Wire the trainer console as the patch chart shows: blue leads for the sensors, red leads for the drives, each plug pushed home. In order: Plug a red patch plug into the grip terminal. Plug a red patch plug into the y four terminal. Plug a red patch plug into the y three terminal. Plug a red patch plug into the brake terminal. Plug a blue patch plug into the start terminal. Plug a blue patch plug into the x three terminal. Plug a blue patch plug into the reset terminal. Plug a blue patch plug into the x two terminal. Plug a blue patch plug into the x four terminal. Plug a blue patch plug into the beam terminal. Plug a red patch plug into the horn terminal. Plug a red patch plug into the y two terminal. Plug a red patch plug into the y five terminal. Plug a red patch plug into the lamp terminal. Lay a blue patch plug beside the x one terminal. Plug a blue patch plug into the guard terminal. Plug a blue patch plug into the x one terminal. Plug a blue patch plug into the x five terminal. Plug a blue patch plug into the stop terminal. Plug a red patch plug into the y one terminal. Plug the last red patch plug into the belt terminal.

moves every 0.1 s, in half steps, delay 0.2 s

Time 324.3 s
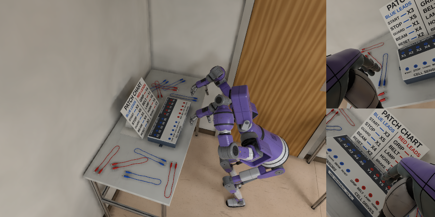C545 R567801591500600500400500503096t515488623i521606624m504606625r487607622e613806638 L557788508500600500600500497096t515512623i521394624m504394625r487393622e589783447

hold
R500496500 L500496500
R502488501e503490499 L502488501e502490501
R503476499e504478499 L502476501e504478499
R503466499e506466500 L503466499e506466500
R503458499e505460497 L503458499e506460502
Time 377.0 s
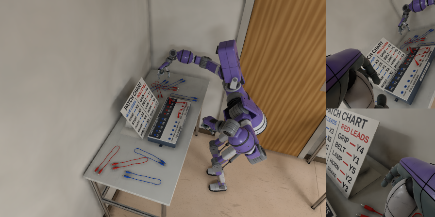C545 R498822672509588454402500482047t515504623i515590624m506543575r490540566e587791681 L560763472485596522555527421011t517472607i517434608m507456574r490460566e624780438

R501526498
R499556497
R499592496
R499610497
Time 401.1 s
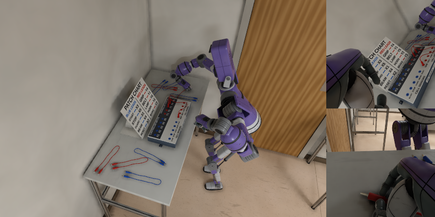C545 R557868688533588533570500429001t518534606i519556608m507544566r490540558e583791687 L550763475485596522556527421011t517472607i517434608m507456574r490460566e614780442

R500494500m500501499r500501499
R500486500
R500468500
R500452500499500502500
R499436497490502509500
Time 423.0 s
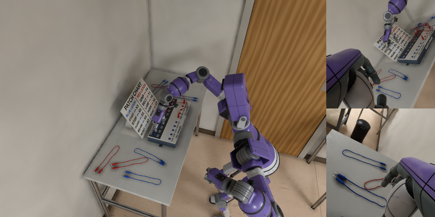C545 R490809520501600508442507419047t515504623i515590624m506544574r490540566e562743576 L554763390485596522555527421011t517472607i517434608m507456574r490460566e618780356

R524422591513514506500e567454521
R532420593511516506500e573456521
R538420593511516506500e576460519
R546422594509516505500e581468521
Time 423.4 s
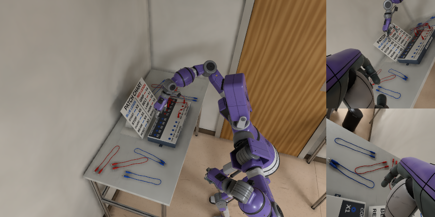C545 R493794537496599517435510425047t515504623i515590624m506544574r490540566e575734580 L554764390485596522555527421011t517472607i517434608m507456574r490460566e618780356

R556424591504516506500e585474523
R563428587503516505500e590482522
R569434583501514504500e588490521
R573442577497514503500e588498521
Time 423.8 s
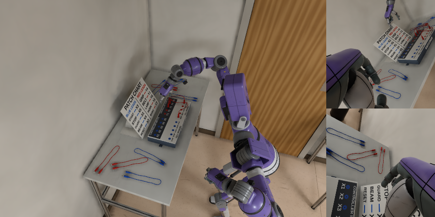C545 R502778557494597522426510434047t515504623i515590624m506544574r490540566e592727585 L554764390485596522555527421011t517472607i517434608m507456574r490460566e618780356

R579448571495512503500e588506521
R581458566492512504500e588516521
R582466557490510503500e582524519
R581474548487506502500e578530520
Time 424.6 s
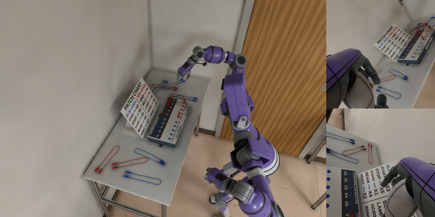C545 R533760582490599512417498444047t515504623i515590624m506544574r490540566e627734594 L554763390485596522555527421011t517472607i517434608m507456574r490460566e618780356

R556504510487492502500
R551506505487490502500
R545506498487488502500e525550515
R540508494487488502500e518552517
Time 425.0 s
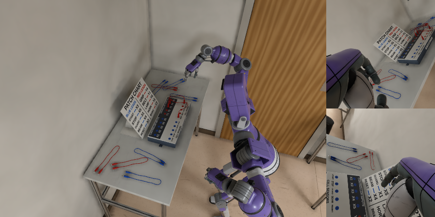C545 R546760586487599501419489443047t515504623i515590624m506544574r490540566e637744598 L554763390485596522555527421011t517472607i517434608m507456574r490460566e618780356

R532508492489486502500e510548514
R529508491490486503500e506544513
R527508488490486503500e502540511
R523506489492486504500e499534510
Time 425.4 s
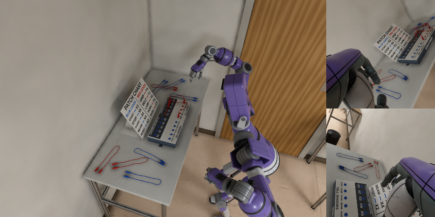C545 R554761584484598490424482437047t515504623i515590624m506544574r490540566e641754601 L554763390485596522555527421011t517472607i517434608m507456574r490460566e618780356

R518506489495486503500e497530508
R515506488495486503500e493528508
R512504489496488501500e496526507
R510502491497492501500e496518505
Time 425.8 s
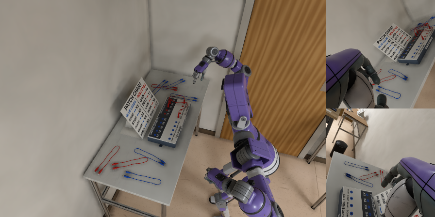C545 R559763582483597484431476431047t515504623i515590624m506544574r490540566e642762603 L554764390485596522555527421011t517472607i517434608m507456574r490460566e618780356

R507502492497492501500e494514504
R506500494e497510503
R505502497500496500500e495506503
hold
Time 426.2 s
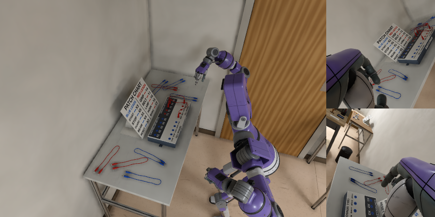C545 R561763580483596480437474427047t515504623i515590624m506544574r490540566e641766604 L554763390485596522555527421011t517472607i517434608m507456574r490460566e618780356

hold
hold
R486512480498500499500
R467524459499500497500
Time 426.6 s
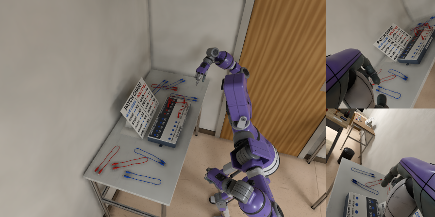C545 R562763579483596480438474426047t515504623i515590624m506544574r490540566e640767604 L554764390485596522555527421011t517472607i517434608m507456574r490460566e618780356

R447542438500498494500
R432552426498498493500
R426560418496498492500
R424562413497498490500
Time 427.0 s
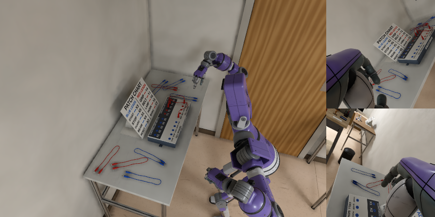C545 R556768572485597479438475426047t515504623i515590624m506544574r490540566e637767606 L554763390485596522555527421011t517472607i517434608m507456574r490460566e618780356

R424564413498496489500
R425562416498498489500
R423562415498498489500
R423558415498498487500
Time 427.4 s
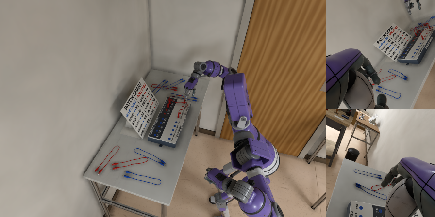C545 R541780555493597478438478425047t515504623i515590624m506544574r490540566e619772609 L554763390485596522555527421011t517472607i517434608m507456574r490460566e618780356

R423562410497498484500e374552468
R423560410496498486500
R423562409496498486500
R423560410496498486500
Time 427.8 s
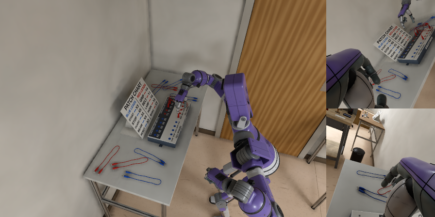C545 R526793538504597476437483424047t515504623i515590624m506544574r490540566e592784605 L554764390485596522555527421011t517472607i517434608m507456574r490460566e618780356

R421564410497498484500
R420562412499500485500
R424560413498500487500
R425560411498500487500e424520413
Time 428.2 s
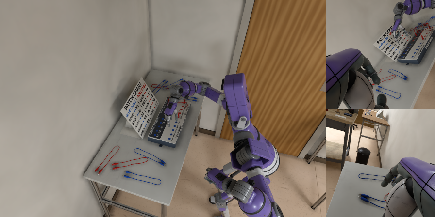C545 R510805519515595473437488423047t515504623i515590624m506544574r490540566e570792593 L554763390485596522555527421011t517472607i517434608m507456574r490460566e618780356

R426562414498500487500e431514409
R422566412498500487500e437514400
R426574418498500489500e446518397
R431586424497500490500e454518392
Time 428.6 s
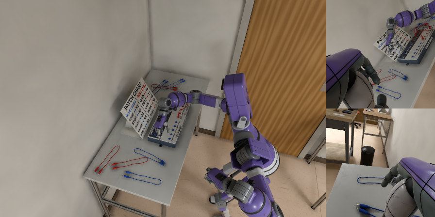C545 R496817501526592472437494423047t515504623i515590624m506544574r490540566e554797575 L554763390485596522555527421011t517472607i517434608m507456574r490460566e618780356

R440598440498502493500e467520398
R452606454498502493500e478522402
R468602470e486524422
R482584485499500497500
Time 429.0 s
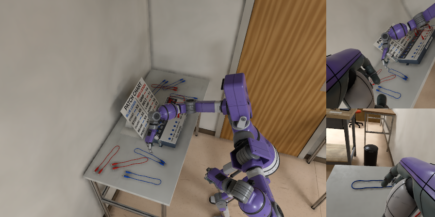C545 R482834485534589470437498422047t515504623i515590624m506544574r490540566e545800553 L554763390485596522555527421011t517472607i517434608m507456574r490460566e618780356

R492562497
R498542499
R499520502502502501500
R499508502
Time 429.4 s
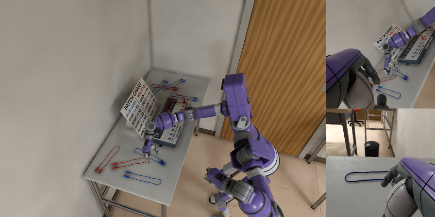C545 R478852481537588469437499422047t515504623i515590624m506544574r490540566e543804539 L554764390485596522555527421011t517472607i517434608m507456574r490460566e618780356

hold
hold
R502478501503500499500t500498501i500503501
R506458500509502499500t500491501i500508501
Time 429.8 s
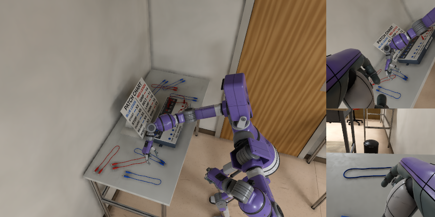C545 R478854481536588470436500423047t515504623i515590624m506544574r490540566e543805539 L554763390485596522555527421011t517472607i517434608m507456574r490460566e618780356

R521446505527508496500t500487500i500509501
R540456512544514494500t500489499i500508500
R553470518551524498500i500506499
R561488521551532505500i500504499
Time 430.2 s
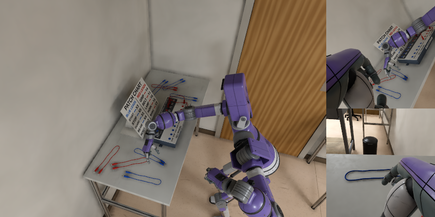C545 R480848482537590476435507425060t515496624i515598625m506544574r490540566e543803543 L554764390485596522555527421011t517472607i517434608m507456574r490460566e618780356

R566496518542538514500t500499500e511472561
R569498515535538522500
R564504511522534522500
R551512507510528520500
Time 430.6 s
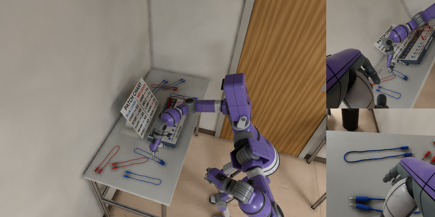C545 R491844487531595501420527447069t515490623i515604624m506544574r490540566e544797556 L554764390485596522555527421011t517472607i517434608m507456574r490460566e618780356

R530520504502516511500
R514522503
R502514501
hold
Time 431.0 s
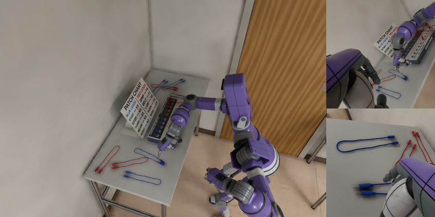C545 R501847489518598506408519466069t515490623i515604624m506544574r490540566e547797563 L554763390485596522555527421011t517472607i517434608m507456574r490460566e618780356

hold
hold
hold
hold
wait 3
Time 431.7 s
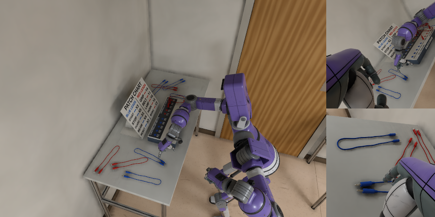C545 R502848489519598506408520466069t515490623i515604624m506544574r490540566e548798563 L554763390485596522555527421011t517472607i517434608m507456574r490460566e618780356

R500514500e508494496 Le515488501
R502528501
R503538499
R506552500
R503540499
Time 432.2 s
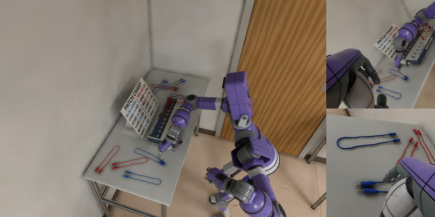C545 R502852489519598506408520466069t515490623i515604624m506544574r490540566e549797562 L554763390485596522555527421011t517472607i517434608m507456574r490460566e620778356

R502534501
R502526501
R500518500
R500510500
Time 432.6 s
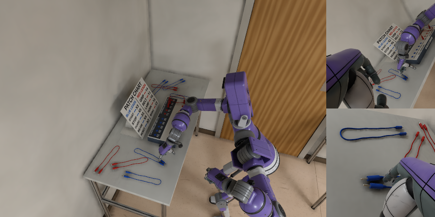C545 R502860489519598506408520466069t515490623i515604624m506544574r490540566e550802562 L554764390485596522555527421011t517472607i517434608m507456574r490460566e620778356

R502506501
R509504510
R515502518
R519500523
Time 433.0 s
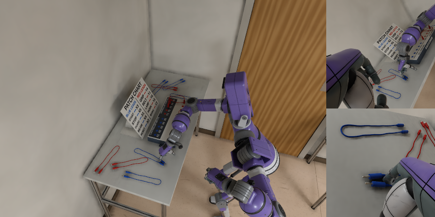C545 R503862489519598506408520466069t515490623i515604624m506544574r490540566e550803562 L554763390485596522555527421011t517472607i517434608m507456574r490460566e620778356

R519498523
R520498522
R520500522
R520500522
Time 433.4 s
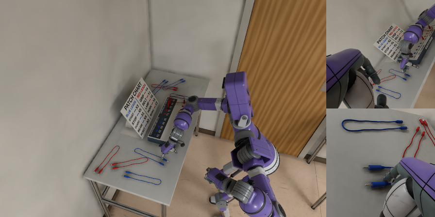C545 R506862493518598506408519466069t515490623i515604624m506544574r490540566e553803566 L554763390485596522555527421011t517472607i517434608m507456574r490460566e620778356

R516500520
R509492511
R503484503e494486504
R501462498e490476503
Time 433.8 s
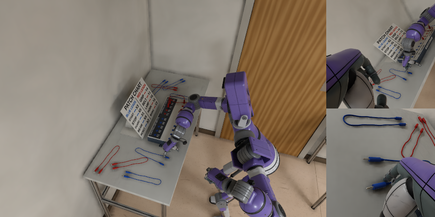C545 R510862498518598506408519466069t515490623i515604624m506544574r490540566e556803571 L554763390485596522555527421011t517472607i517434608m507456574r490460566e620778356

R500446500e490470503
R498444499
R498462499
R498478499
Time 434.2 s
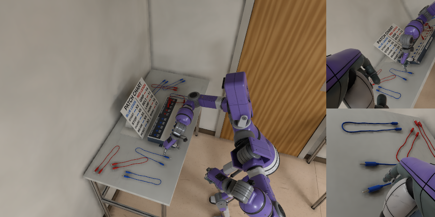C545 R510853498518598506408519466069t515490623i515604624m506544574r490540566e555799572 L554763390485596522555527421011t517472607i517434608m507456574r490460566e620779356

R500492500
hold
hold
hold
hold
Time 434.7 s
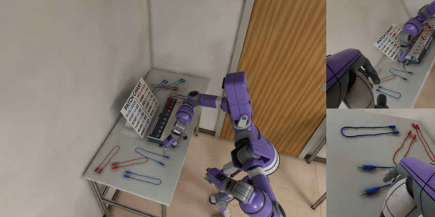C545 R510850498519598506408520466069t515490623i515604624m506544574r490540566e554797573 L554763390485596522555527421011t517472607i517434608m507456574r490460566e620779356

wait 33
R495488503504496495500t500509501i500492501
R487478506504488487500t500514501i500486501
R475474513505474472500t500514497i500486497
R466482518501460460500t500512491i500488490
R462486512489452458500t501513483i501488483
